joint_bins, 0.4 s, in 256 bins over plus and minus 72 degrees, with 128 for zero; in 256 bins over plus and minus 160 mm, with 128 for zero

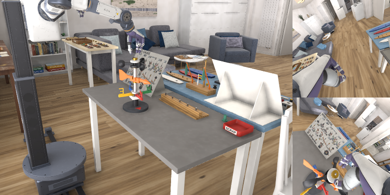R joints 35 104 -49 112 104 -37 -14, 440 -468 350, 0 0 -100, 94 34 0, 45, tips 15 17 124, 23 77 126, 6 77 126, -10 40 66, -22 39 60. L joints 49 102 -26 128 85 -75 57, 418 402 513, 5 -13 -99, -94 -35 0, 0, tips 15 -38 125, 16 -56 126, 6 -44 74, -10 -40 66, -22 -39 59. Torso joints 809. Base. Camera -224 -1683 598, 49 80 -36, 85 -52 0

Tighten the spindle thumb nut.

135 130 128 131 130 122 130 159 128 119 128 128 137 128 129 137 128 128 128 128 128 128 128 128 129 127 128 128 129 128 1 128 128 128 128 128 128 128 128 128 128 128 128 128 128 128 129 128 128 128
